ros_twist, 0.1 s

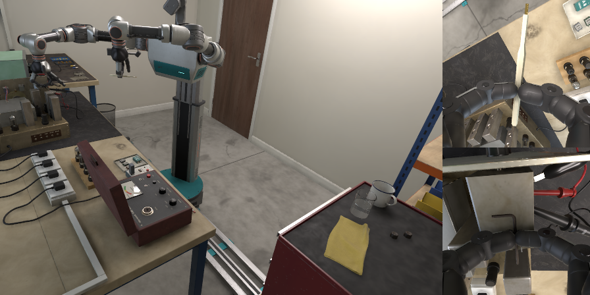R 614 -513 1080, 0 0 -100, -94 35 0, 0, tips 0 -10 128, 23 96 135, 0 6 130, -23 96 134. L 566 0 1244, -10 -7 -99, 84 52 -12, 0, tips 0 11 129, 23 -82 143, 0 -6 130, -23 -85 142. Base. Camera 1648 988 1682, -81 -32 -48, -42 90 11

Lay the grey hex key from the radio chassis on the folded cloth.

right_twist: {linear: {x: -0.001, y: 0.000, z: 0.039}, angular: {x: 0.00, y: 0.00, z: 0.00}}
right_gripper: {position: 0.000}
right_thumb: {thumb_x: 0.000, thumb_y: 0.000, thumb_z: 0.000}
right_index: {index_x: 0.000, index_y: 0.000, index_z: 0.000}
right_middle: {middle_x: 0.000, middle_y: 0.000, middle_z: 0.000}
right_ring: {ring_x: 0.000, ring_y: -0.018, ring_z: 0.012}
left_twist: {linear: {x: 0.000, y: 0.000, z: 0.000}, angular: {x: 0.00, y: 0.00, z: 0.00}}
left_gripper: {position: 0.000}
left_thumb: {thumb_x: 0.000, thumb_y: 0.000, thumb_z: 0.000}
left_index: {index_x: 0.000, index_y: 0.000, index_z: 0.000}
left_middle: {middle_x: 0.000, middle_y: 0.000, middle_z: 0.000}
left_ring: {ring_x: 0.000, ring_y: 0.000, ring_z: 0.000}
cmd_vel: {linear: {x: 0.000, y: 0.000}, angular: {z: 0.00}}
